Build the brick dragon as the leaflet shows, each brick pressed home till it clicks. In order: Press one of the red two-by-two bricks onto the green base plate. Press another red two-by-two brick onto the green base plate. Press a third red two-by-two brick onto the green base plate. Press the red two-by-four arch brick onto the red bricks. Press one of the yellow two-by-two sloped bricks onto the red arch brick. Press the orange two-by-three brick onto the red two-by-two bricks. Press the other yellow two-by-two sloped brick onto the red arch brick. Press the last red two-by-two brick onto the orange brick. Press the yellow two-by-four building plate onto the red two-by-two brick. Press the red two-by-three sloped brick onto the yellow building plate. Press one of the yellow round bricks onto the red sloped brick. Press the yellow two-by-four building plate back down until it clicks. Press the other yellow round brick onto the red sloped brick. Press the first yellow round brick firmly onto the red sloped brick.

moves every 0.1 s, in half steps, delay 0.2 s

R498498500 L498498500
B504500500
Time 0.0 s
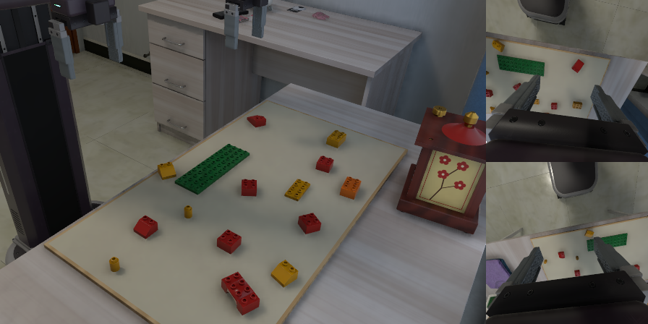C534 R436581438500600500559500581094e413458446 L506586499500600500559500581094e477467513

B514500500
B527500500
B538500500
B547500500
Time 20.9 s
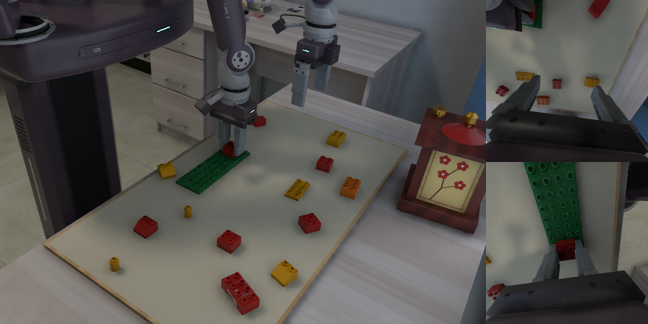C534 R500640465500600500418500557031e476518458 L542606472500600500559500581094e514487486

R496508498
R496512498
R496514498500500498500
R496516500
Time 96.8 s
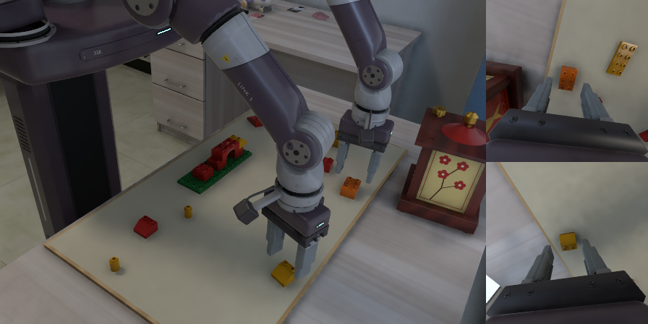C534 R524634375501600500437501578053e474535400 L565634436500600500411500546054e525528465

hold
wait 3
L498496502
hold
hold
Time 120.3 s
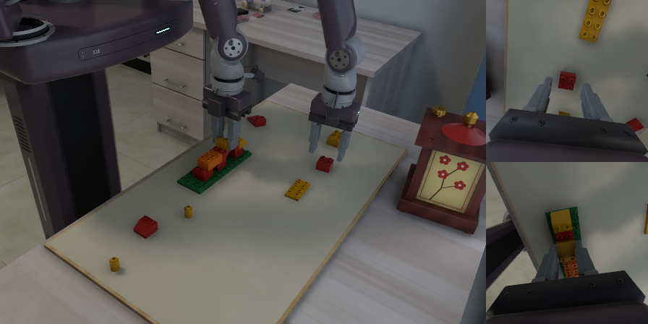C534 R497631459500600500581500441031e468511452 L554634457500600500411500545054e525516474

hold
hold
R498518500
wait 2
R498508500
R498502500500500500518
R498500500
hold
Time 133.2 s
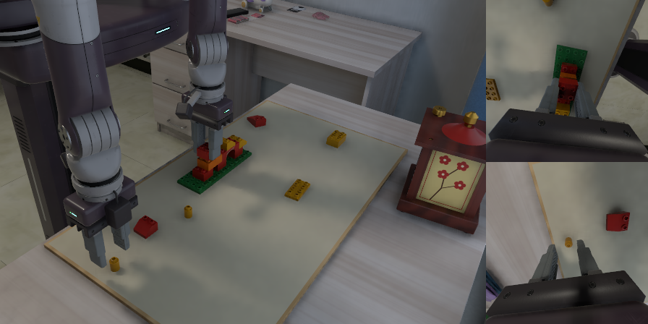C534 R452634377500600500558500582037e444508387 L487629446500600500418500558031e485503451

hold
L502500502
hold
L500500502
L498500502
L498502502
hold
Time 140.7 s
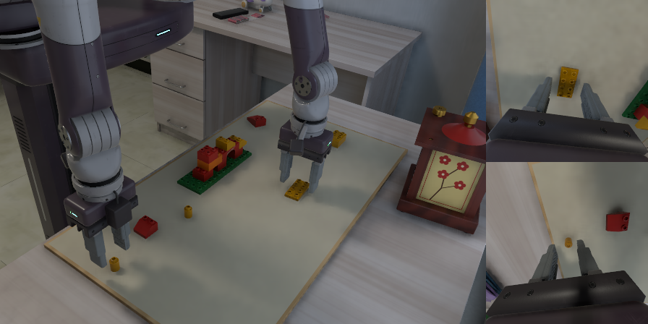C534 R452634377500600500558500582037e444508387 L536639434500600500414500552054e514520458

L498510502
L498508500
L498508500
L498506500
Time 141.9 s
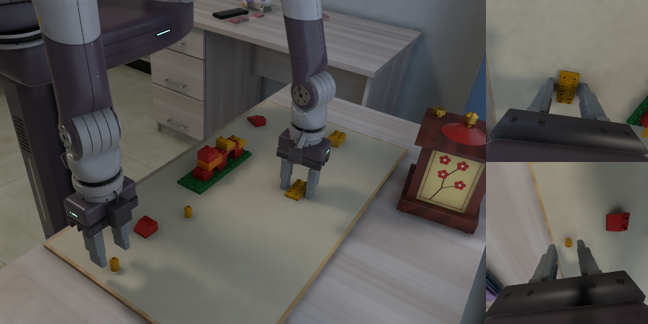C534 R452634377500600500558500582037e444508387 L536643434500600500414500552047e514524457

L500498502500500500490
L500498502500500500490
L500498502500500500490
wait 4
L500488502
L500474502
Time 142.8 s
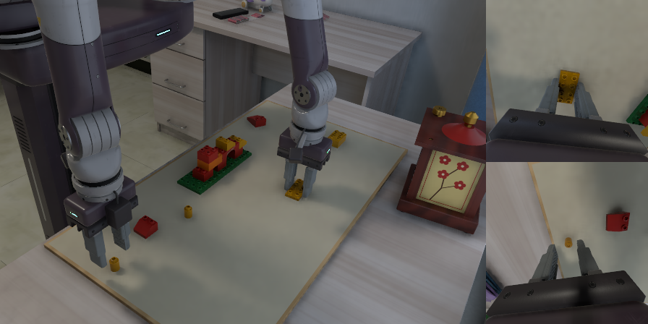C534 R452634377500600500558500582037e444508387 L536643434500600500414500552031e514524457

L500462500
L500452500
L496442500
L490438502
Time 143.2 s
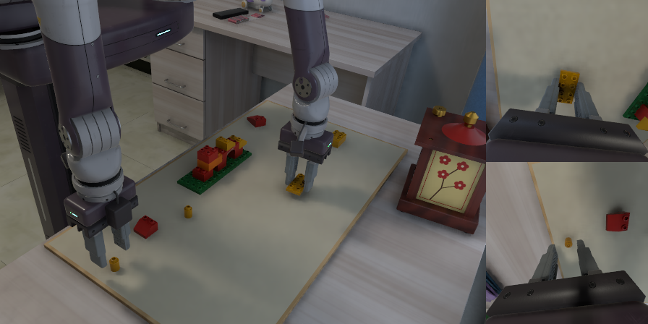C534 R452634377500600500558500582037e444508387 L536637434500600500414500552031e513517458

L465450510500502500500
L439466519
L427478523500502502500
L423484523502504502500
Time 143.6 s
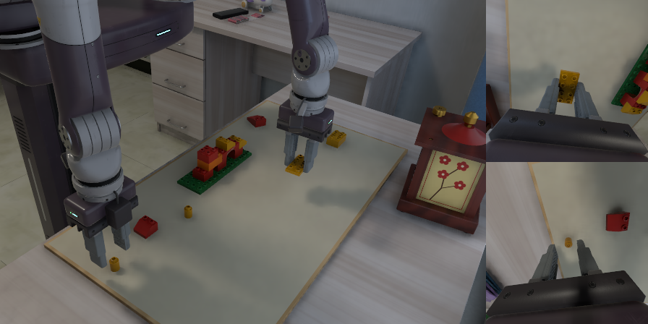C534 R452634377500600500558500582037e444508387 L529625436501600499415501552031e507505460

L423488521
L421490518500504502500
L419490518500504502500
L421490516500504500500
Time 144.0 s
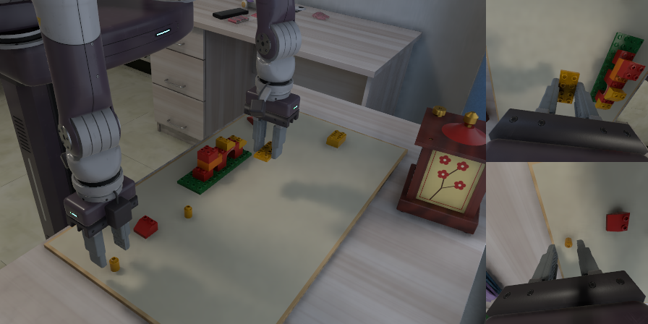C534 R452634377500600500558500582037e444508387 L512622440500600500416500555031e498499459

L425492515
L431494515500502502500
L439498513500504502500
L447502512
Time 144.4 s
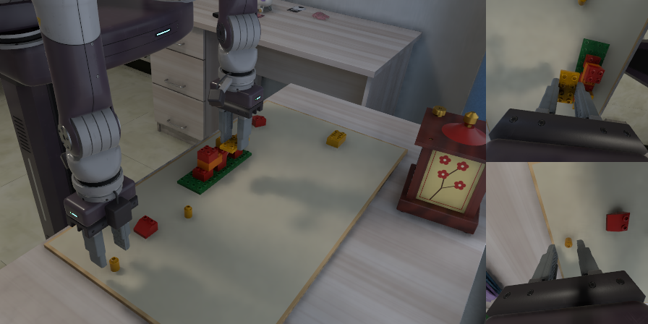C534 R452634377500600500558500582037e444508387 L498620443501600500417501556031e488495458

L462510510
L478516507
Re500500498 L490518504e494518496
L496516502
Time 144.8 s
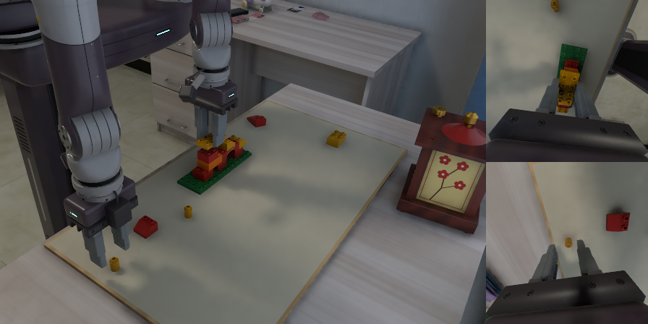C534 R452634377500600500558500582037e444508387 L487622445500600500418500558031e484496455

L500508500
L500504502
L500502502
hold
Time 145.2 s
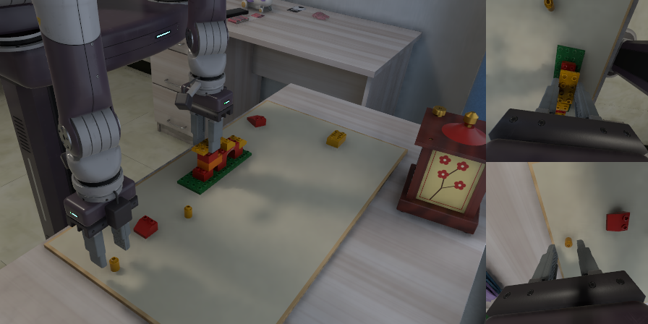C534 R452634377500600500558500582037e444508387 L487625445500600500418500558031e483499455

hold
L500500502
hold
L500502502
L500502502500502500500
L502500502
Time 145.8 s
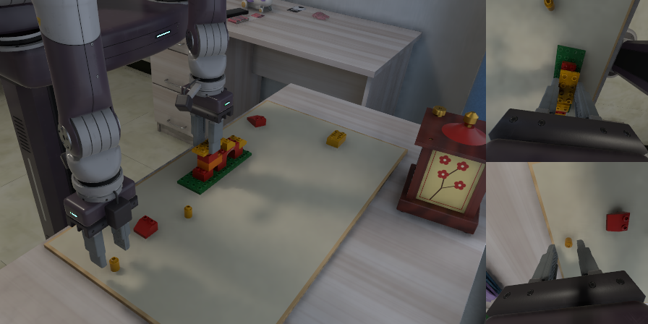C534 R452634377500600500558500582037e444508387 L487626445500600500418500558031e483499455

L502500502500500500500
hold
L500502504
L498502504
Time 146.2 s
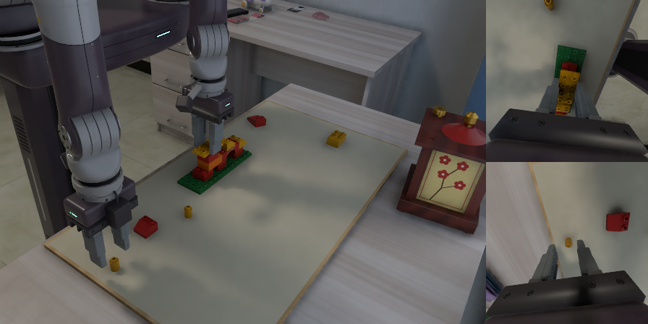C534 R452634377500600500558500582037e444508387 L487626445500600500419500558031e484500455

L498502502
hold
L500500502
hold
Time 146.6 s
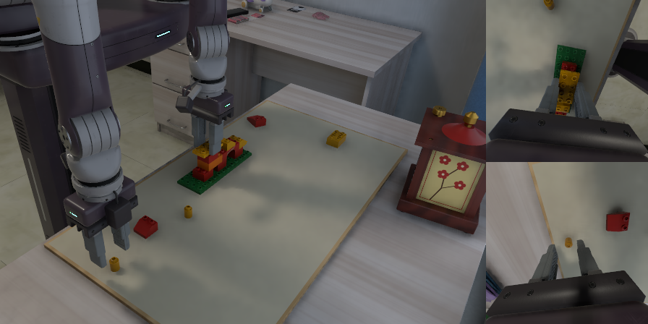C534 R452634377500600500558500582037e444508387 L487626445500600500419500558031e484500454

hold
L500506502
L500510502
L500512502
L500510502
L500512502
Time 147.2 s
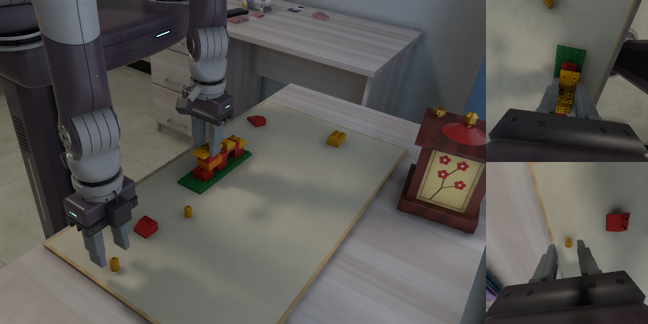C534 R452634377500600500558500582037e444508387 L487627445500600500419500558031e484501454

L500514502
hold
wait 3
L500516502
hold
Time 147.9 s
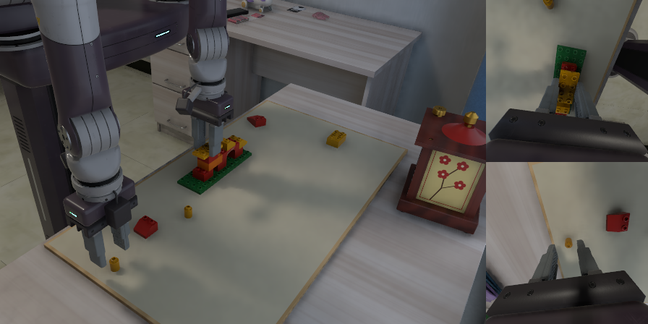C534 R452634377500600500558500582037e445509387 L487627445500600500419500558031e484501454

hold
L500506502
L500498504500500500518
hold
L498496504
hold
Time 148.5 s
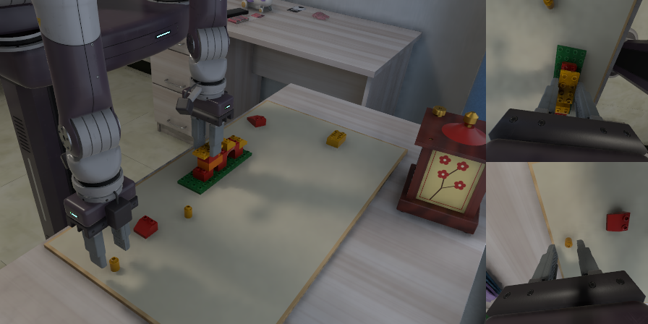C534 R452634377500600500558500582037e444508387 L487627445500600500419500558049e484501455

hold
L500496502
L502492500
L502486500
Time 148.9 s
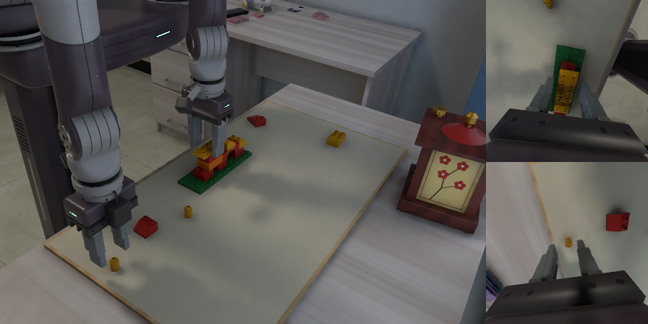C534 R452634377500600500558500582037e444508387 L487626445500600500419500558049e484500455

L500482502
L500478502
L500478500
L500484502
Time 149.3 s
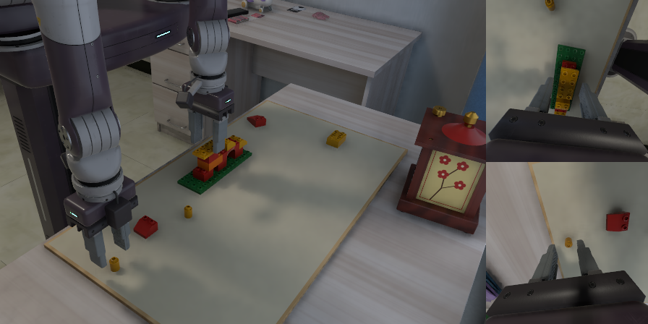C534 R452634377500600500558500582037e444508387 L488623445500600500419500558049e483497456

L500490502
hold
hold
hold
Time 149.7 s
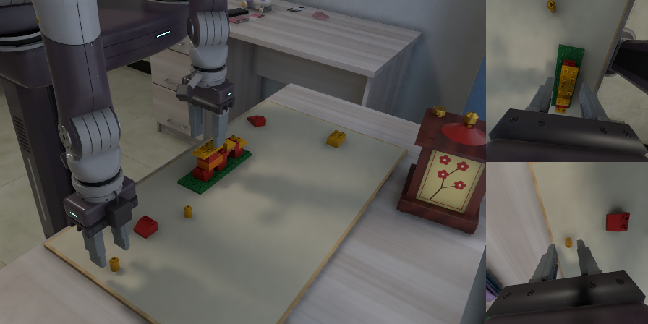C534 R452634377500600500558500582037e444508387 L488620445500600500419500558049e483494457

L502500508500504500500
L503502512500510500500
L505502516500514500500
L507502522500518500500
L511502529500524500500
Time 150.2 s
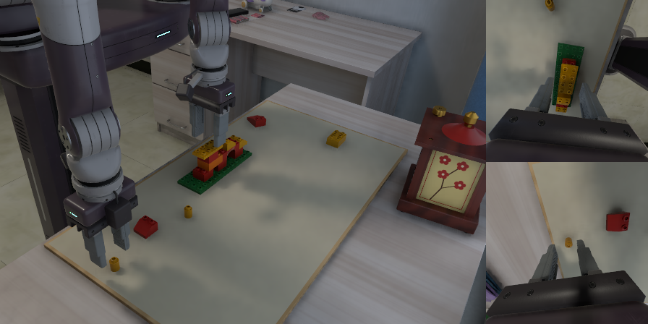C534 R452634377500600500558500582037e444508387 L488621447500600500422500562049e484495458

L515504531500528500504
L514504535500532500500
L512504539500534500500
L514502537500532500500
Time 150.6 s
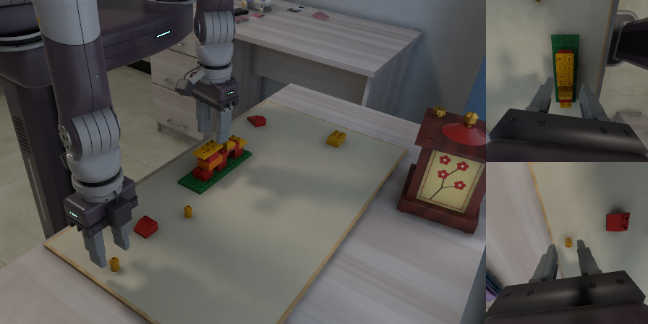C534 R452634377500600500558500582037e444508387 L491622454500600500438500578049e488495461

L516502535500532500505
L516504535500532500505
L516504535500532498500
L516502535502534498500
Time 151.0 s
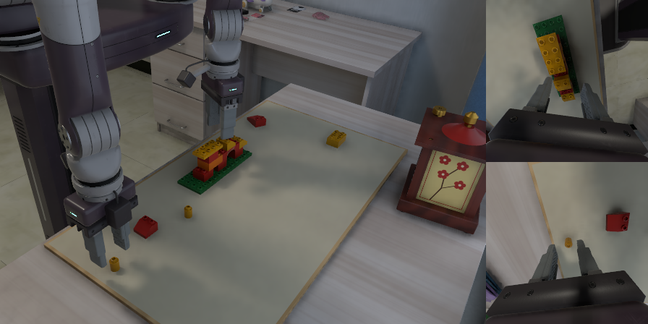C534 R452634377500600500558500582037e444508387 L494623460499600499457500590054e492496467

L516502537502534500500
L516504535500532500500
L516506535500532498503
L514506535500532498500
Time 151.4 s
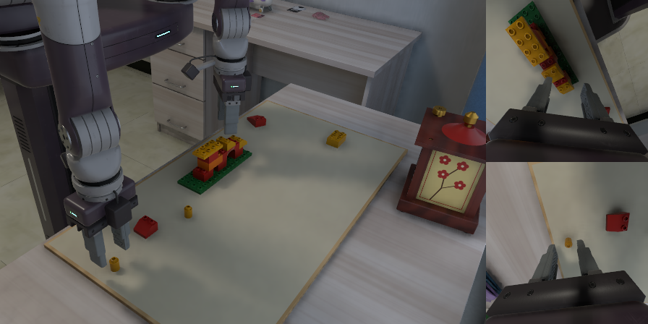C534 R452634377500600500558500582037e444508387 L499624469499600500485500599054e494498475

L514506537500532500500
L514506537502532500496
L516504535502534498500
L517502533500534498500
